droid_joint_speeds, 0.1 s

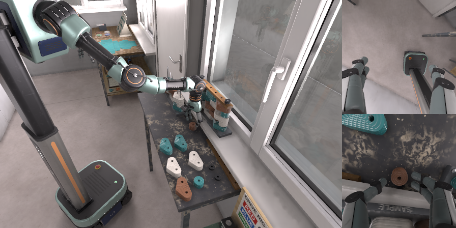R joints 19 42 49 40 -78 -98, 441 -607 55, 0 0 -100, 32 95 0, 52, tips 0 -35 145, 12 34 146, -12 34 147. L joints 5 23 112 25 -115 99, 425 326 177, 0 0 -100, 0 -100 0, 126, tips 0 75 145, 12 -74 147, -12 -74 147. Torso joints 945. Base. Camera -295 -1039 782, 61 49 -62, 62 -78 0

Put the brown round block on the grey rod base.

[0.02, 0.00, -0.05, -0.01, 0.02, -0.03, 0.58, 0.000, 0.000, 0.000, 0.000, 0.000, 0.000, 0.000, 0.000, 0.000, 0.01, 0.00, -0.01, 0.00, 0.00, -0.01, 0.00, 0.000, 0.000, 0.000, 0.000, 0.000, 0.000, 0.000, 0.000, 0.000, 0.000, 0.000, 0.000, 0.00]
